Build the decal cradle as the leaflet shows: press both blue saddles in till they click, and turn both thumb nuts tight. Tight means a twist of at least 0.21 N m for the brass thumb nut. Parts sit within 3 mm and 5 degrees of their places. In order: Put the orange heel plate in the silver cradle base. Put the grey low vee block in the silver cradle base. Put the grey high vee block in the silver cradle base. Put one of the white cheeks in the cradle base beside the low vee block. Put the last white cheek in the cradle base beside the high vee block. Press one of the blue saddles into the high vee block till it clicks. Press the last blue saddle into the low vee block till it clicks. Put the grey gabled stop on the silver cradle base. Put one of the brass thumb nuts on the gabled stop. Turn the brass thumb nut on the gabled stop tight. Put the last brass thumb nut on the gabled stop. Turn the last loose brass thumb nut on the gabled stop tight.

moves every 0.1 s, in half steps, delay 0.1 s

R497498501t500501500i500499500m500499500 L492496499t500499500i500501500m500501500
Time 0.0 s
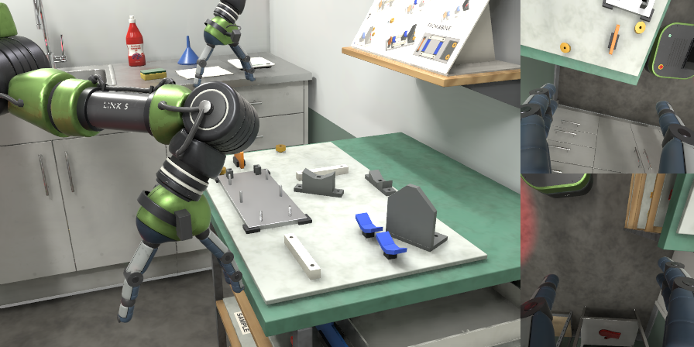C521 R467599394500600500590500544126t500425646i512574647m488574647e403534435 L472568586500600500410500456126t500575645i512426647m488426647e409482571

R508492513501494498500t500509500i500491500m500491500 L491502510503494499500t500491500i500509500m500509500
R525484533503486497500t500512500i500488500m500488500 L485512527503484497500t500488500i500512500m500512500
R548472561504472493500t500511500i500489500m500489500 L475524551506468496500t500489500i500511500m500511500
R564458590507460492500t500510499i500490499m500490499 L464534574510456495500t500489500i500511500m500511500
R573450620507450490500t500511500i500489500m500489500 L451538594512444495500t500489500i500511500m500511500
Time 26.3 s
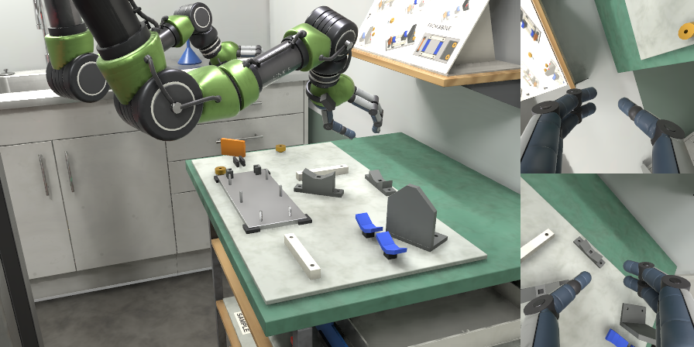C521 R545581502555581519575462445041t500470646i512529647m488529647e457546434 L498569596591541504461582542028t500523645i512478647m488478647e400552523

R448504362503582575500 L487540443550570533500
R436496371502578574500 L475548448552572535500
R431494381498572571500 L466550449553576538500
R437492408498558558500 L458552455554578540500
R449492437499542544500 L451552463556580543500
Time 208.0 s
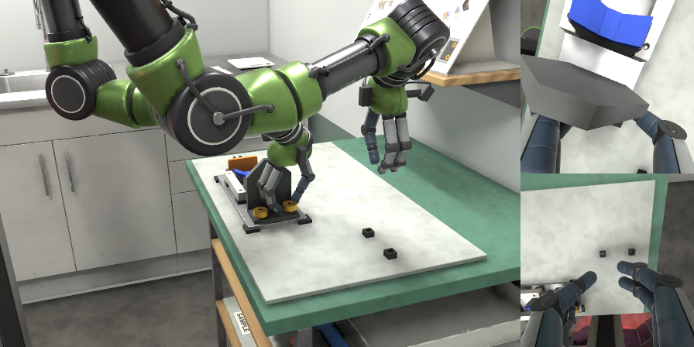C521 R546581463500600500530500405027t500477645i512521646m488522646e476541408 L505610487491599515585500552032t500525645i512477647m488476647e411552492

L526500443
L539502458t500494499
L541500484t500493499
L531498514t500497500
L512496542t500499500m500499500
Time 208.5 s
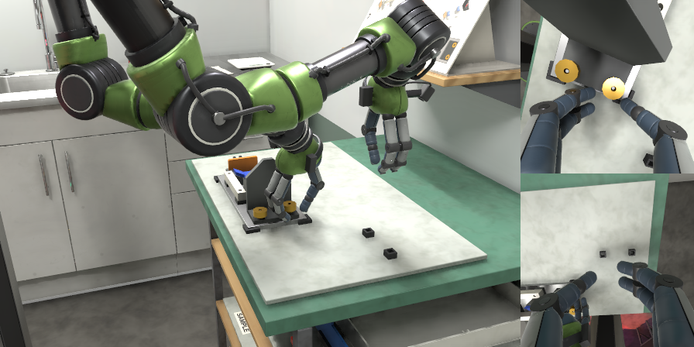C521 R546581463500600500530500405027t500477645i512521646m488522646e476541408 L510610478491598515585500552031t500525645i512477646m488477647e418551489

L489494553t500501500
L468494555
L458496539i500508499
L455498517i500508498
L466498489i500502500m500505499
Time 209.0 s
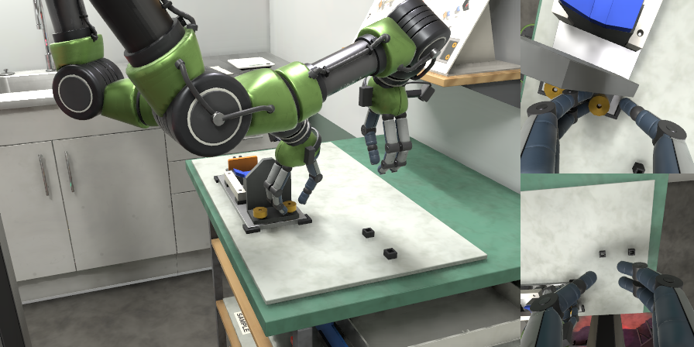C521 R546581463500600500530500405027t500477645i512521646m488522646e475541408 L508609486491599514585500552035t500525645i512474647m488472647e414552491

L485498462
L508500450m500501500
L528500450i500499500
L539500464t500495499
L542498488t500494499
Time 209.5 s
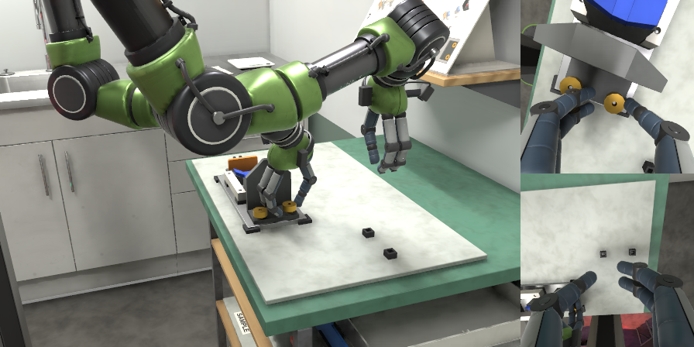C521 R546581464500600500531500405027t500477645i512521646m488522646e476541408 L506609481491598515585500552036t500529646i512476647m488476647e414552491

L532496517t500498500
L514496542
L489496553t500501500
L465498556i500506499
L454500538i500511498
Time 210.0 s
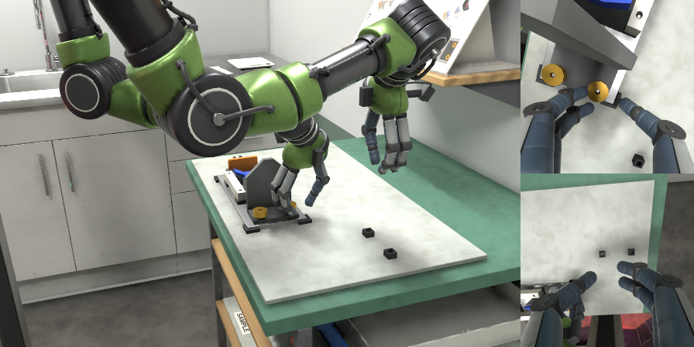C521 R546581463500600500530500405027t500477645i512521646m488522646e475541408 L511609483491598515585500552036t500525645i512467648m488476647e418551490

L451502516i500509498
L463502486i500503500m500507499
L484500459i500500501m500503499
L507500446
L530498445i500499500m500499500
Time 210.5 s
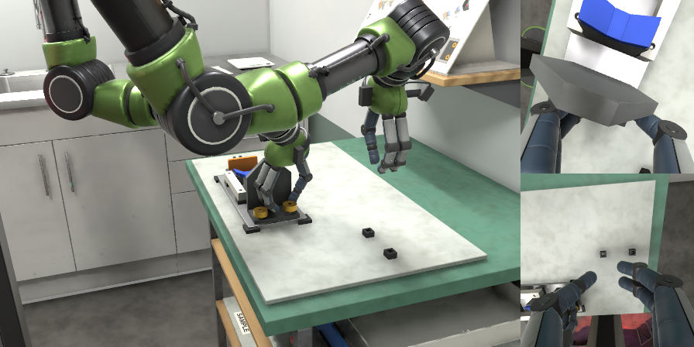C521 R546581464500600500531500405027t500477645i512521646m488522646e476541408 L504609484491598515585500552033t500528646i512477647m488477647e412552492

L534498454t500495499m500499500
L522498471t500493499
Lt500497500
Lt500499500
hold
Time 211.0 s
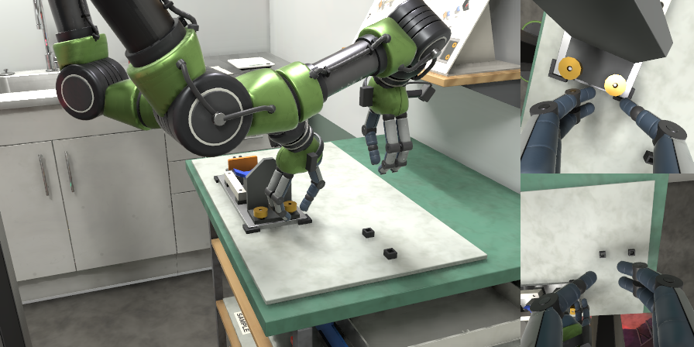C521 R546581463500600500530500405027t500477645i512521646m488522646e475541408 L509609477491598515585500552031t500524645i512476647m488476646e418551489

hold
hold
hold
L513498506
L523500514
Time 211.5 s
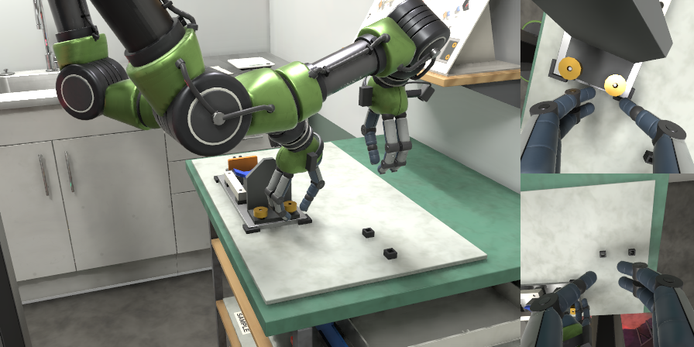C521 R546581463500600500530500405027t500477645i512521646m488522646e476541408 L509609477491598515585500552031t500525645i512476647m488476646e418551489

L517500533
L500502546
L477504552
L461504549
L456502526i500508499
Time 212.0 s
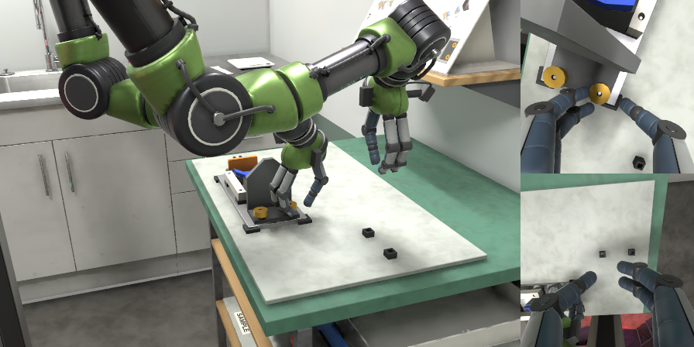C521 R546581463500600500530500405027t500477645i512521646m488522646e476541408 L510610484491599514585500552034t500525645i512471647m488475646e416552491

L457500503
L472500474i500501500m500504500
L494500454m500501500
L519500447
L537500449
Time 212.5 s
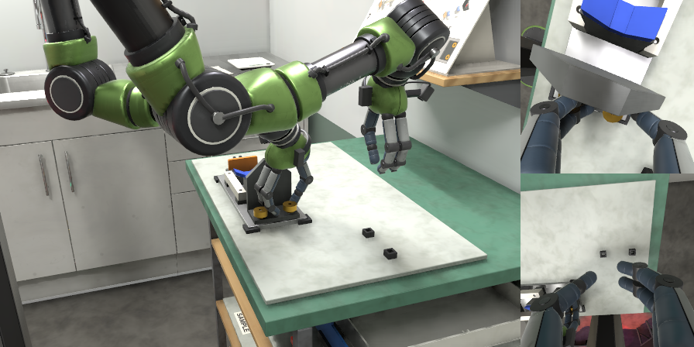C521 R546581464500600500531500405027t500477645i512521646m488522646e476541408 L505610483491598515585500552036t500530646i512477646m488476647e413552491

L543500472t500494499
L540498498
L522498530t500499500
L501496551
L475498557
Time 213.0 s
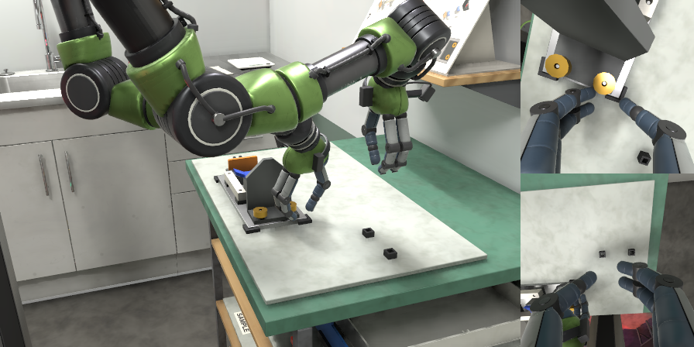C521 R546581463500600500530500405027t500477645i512521646m488522646e475541408 L512610479491598515585500552031t500525645i512476647m488476647e420551489

L458500554
L453500529i500510498
L455500504m500506499
L473500473i500501500
L493500449m500502500
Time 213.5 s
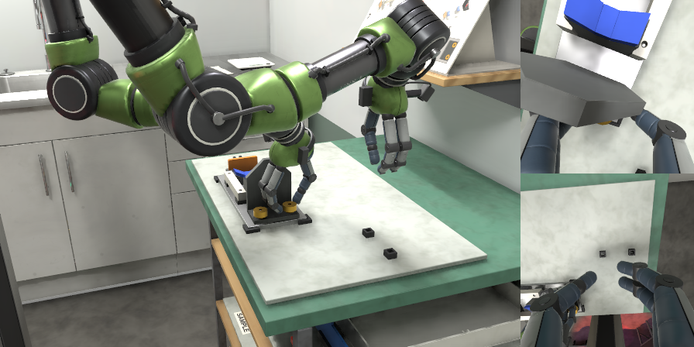C521 R546581463500600500530500405027t500477645i512521646m488522646e476541408 L505610487491599514585500552031t500525645i512477646m488475647e411552492

L518500445
L535500450
L540500473t500494499
L537500501
L522498530t500499500
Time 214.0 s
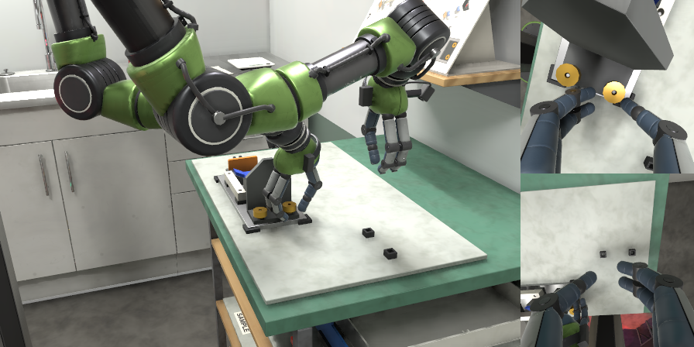C521 R546581463500600500530500405027t500477645i512521646m488522646e476541408 L510610478491598515585500552031t500525646i512476647m488477647e419551489

L501498549
L476498555
L461500550i500507498
L457500528i500509498
L461500502i500504499
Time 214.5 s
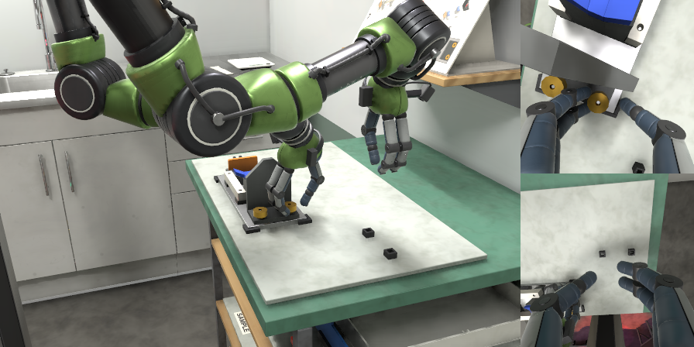C521 R546581463500600500530500405027t500477645i512521646m488522646e476541408 L508610487491599514585500552034t500525646i512475647m488471648e413552492

L478500472i500501500m500505499
L494498452
L517496447
L533496450i500499500m500499500
L539498470
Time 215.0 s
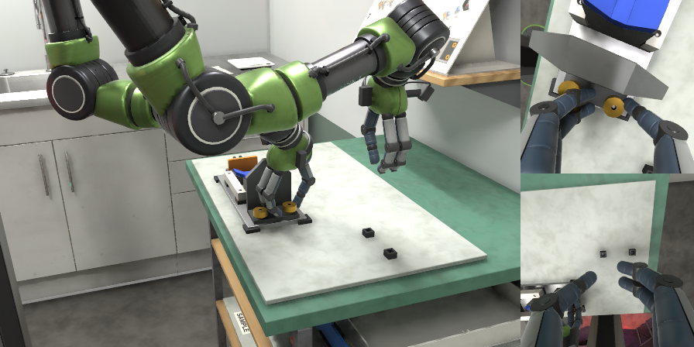C521 R546581464500600500531500405027t500477645i512521646m488522646e476541408 L506610481491598515585500552035t500529647i512477646m488477646e415552490

L536498499
L520496529
L501496549
L479498554
L463500551i500506499
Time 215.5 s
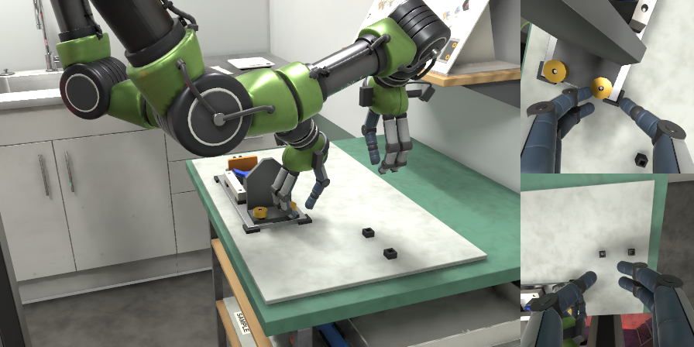C521 R546581463500600500530500405027t500477645i512521646m488522646e475541408 L512610481491599514585500552034t500525646i512470647m488476647e419551490

L455500528i500509499
L456500505m500506499
L473498473i500501500
L494498452m500502500
L518500445
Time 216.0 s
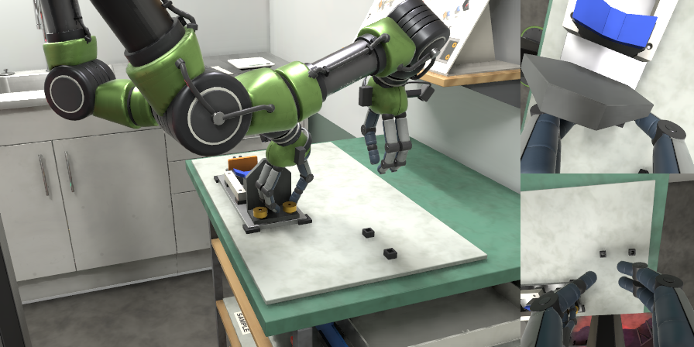C521 R546581464500600500530500405027t500477645i512521646m488522646e476541408 L504610485491599515585500552031t500525646i512477646m488476647e411552492

L535502450
L541502471
L538500500t500495499
L521498532t500499499
L502496553
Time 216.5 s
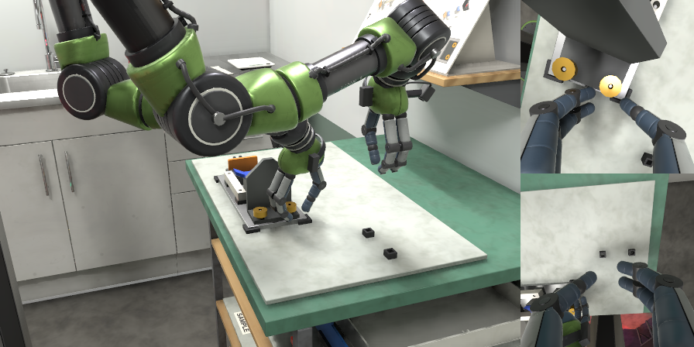C521 R546581463500600500530500405027t500477645i512521646m488522646e476541408 L511610478491598515585500552031t500525646i512476646m488477647e419551489

L475496557t500501500
L459498550i500507499
L454500525i500510498
L458502501i500504499
L476502471i500501500m500504499
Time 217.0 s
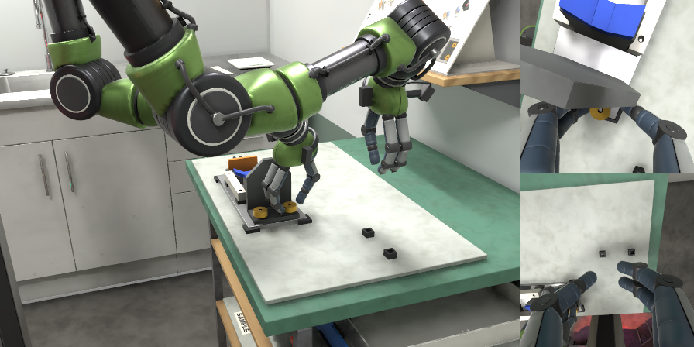C521 R546581463500600500530500405027t500477645i512521646m488522646e476541408 L507610487491599514585500552034t500525645i512475647m488473647e413552492

L496500453m500501499
L520500445
L533500448i500499500
L529500463t500494499m500499500
hold
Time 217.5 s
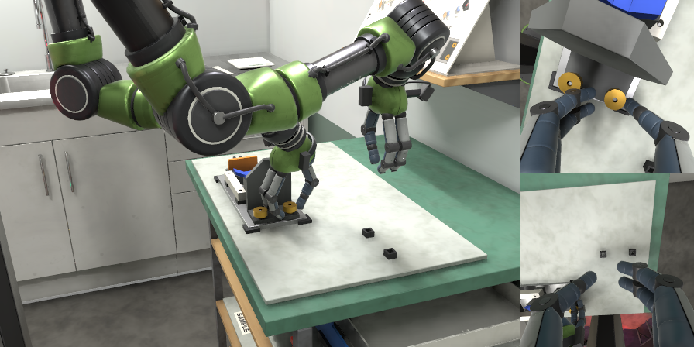C521 R546581464500600500531500405027t500477645i512521646m488522646e476541408 L507610480491598515585500552034t500528646i512477646m488477646e415552490

Lt500499500
hold
hold
hold
hold
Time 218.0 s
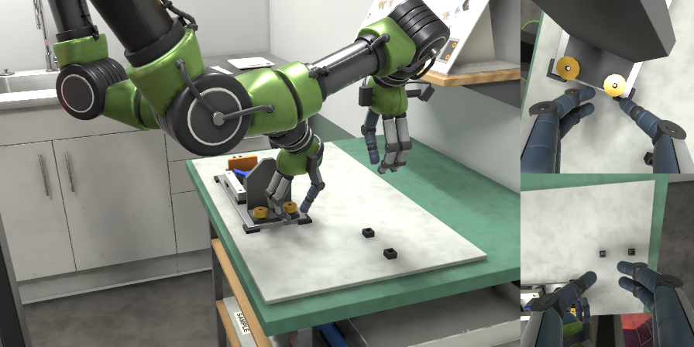C521 R546581463500600500530500405027t500477645i512521646m488522646e475541408 L509610477491598515585500552032t500525646i512476646m488476646e418551489

L512500508
L522500517
L516498535
L500498546
L475496551
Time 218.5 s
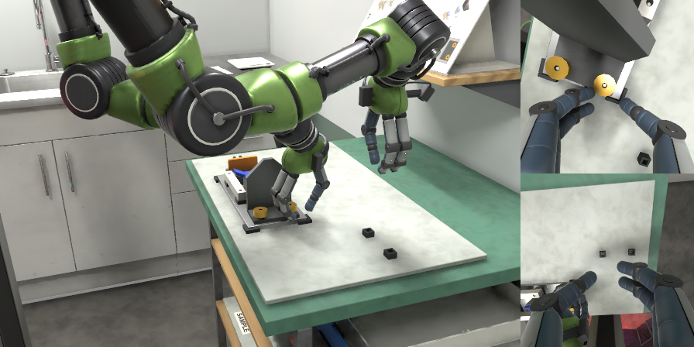C521 R546581463500600500530500405027t500477645i512521646m488522646e476541408 L512610481491599514585500552034t500525646i512472647m488476646e419551490

L459496548i500507499
L454496525i500509499
L457498503m500505500
L475500473i500501500
L496500453m500502500
